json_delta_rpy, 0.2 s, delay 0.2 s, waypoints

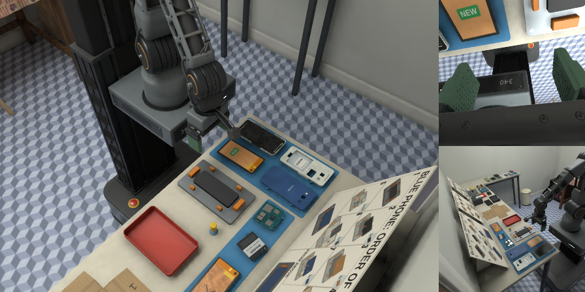R 317 -89 90, 0 0 -100, 0 -100 0, 90. Camera 769 -560 851, -42 47 -78, 76 66 -1

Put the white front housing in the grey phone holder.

{"arm": {"position": {"x": 5.5, "y": 28.6, "z": -7.4}, "rotation": {"roll": 0.1, "pitch": -0.1, "yaw": 0.0}, "grip": 0.97}}
